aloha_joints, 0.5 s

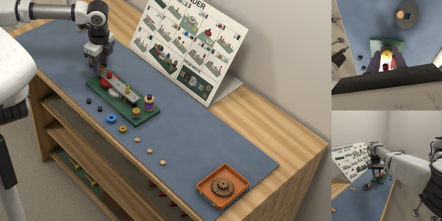R joints -73 95 86 120 84 91 30, 649 98 74, 0 0 -100, 97 24 0, 35. Torso joints 595. Base. Camera -184 -929 1235, 53 45 -72, 69 -72 5
[-1.282, 1.662, 1.507, 2.087, 1.458, 1.585, 0.520, 0.32, 0.595, 0.000, 0.000, 0.000]

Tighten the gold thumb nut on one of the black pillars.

[-1.288, 1.716, 1.530, 2.087, 1.420, 1.535, -0.525, 0.32, 0.593, 0.000, 0.000, 0.000]
